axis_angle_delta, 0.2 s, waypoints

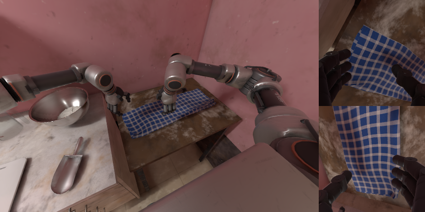R 519 -235 157, 35 1 -94, -94 0 -35, 69, tips 0 -44 145, 23 43 147, 0 42 147, -23 43 147. L 620 -30 137, 18 -22 -96, 47 -83 28, 69, tips 0 44 145, 23 -44 146, 0 -43 147, -23 -44 146. Base. Head -24 46. Camera 124 -33 602, 64 -28 -72, -41 -91 0

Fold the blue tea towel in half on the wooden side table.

right position: 0.2 -5.0 0.2; rotation: -0.81 0.33 -0.49 0.3; gripper: 6.9; thumb: 0.0 -0.1 0.0; index: 0.0 0.0 0.0; middle: 0.0 0.0 0.0; ring: 0.0 0.0 0.0
left position: -0.8 -0.1 0.4; rotation: -0.09 -0.02 1.00 7.6; gripper: 6.9; thumb: 0.0 0.0 0.0; index: 0.0 0.0 0.0; middle: 0.0 0.0 0.0; ring: 0.0 0.0 0.0
base: 0.0 0.0 0.0
head: 0.1 -0.1
